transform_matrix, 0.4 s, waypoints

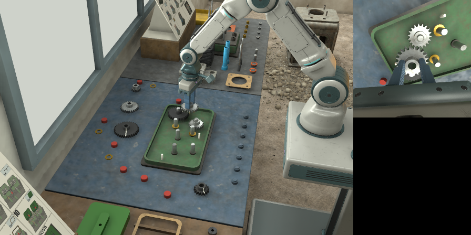R 550 -71 94, 0 0 -100, 25 97 0, 28. Base. Camera 282 1265 1039, 19 -78 -60, -97 -24 1
matrix: -0.968 0.252 0.000 0.550 0.252 0.968 -0.004 -0.071 -0.001 -0.004 -1.000 0.094; gripper: 0.028
base: 0.000 0.000 0.000

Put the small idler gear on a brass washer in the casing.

matrix: -0.977 0.214 0.006 0.591 0.213 0.977 -0.005 -0.020 -0.007 -0.004 -1.000 0.087; gripper: 0.001
